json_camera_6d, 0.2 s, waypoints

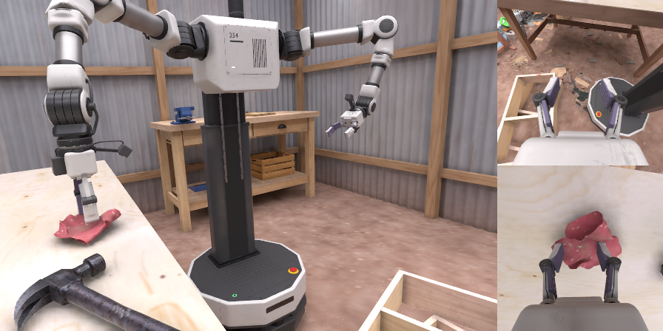R -342 99 635, 5 98 21, 63 13 -77, 58. L 340 -121 1138, -66 58 -47, -65 -13 75, 70. Camera 1035, -6 -97 -22
{"right": {"position": [-0.342, 0.099, 0.635], "rotation": [0.775, -0.175, 0.608, 0.630, 0.134, -0.765], "gripper": 0.058}, "left": {"position": [0.340, -0.121, 1.138], "rotation": [-0.376, -0.802, -0.464, -0.650, -0.129, 0.749], "gripper": 0.070}}

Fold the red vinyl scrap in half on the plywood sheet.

{"right": {"position": [-0.342, 0.111, 0.638], "rotation": [0.776, -0.174, 0.606, 0.628, 0.132, -0.767], "gripper": 0.058}, "left": {"position": [0.340, -0.121, 1.138], "rotation": [-0.376, -0.802, -0.464, -0.650, -0.129, 0.749], "gripper": 0.070}}
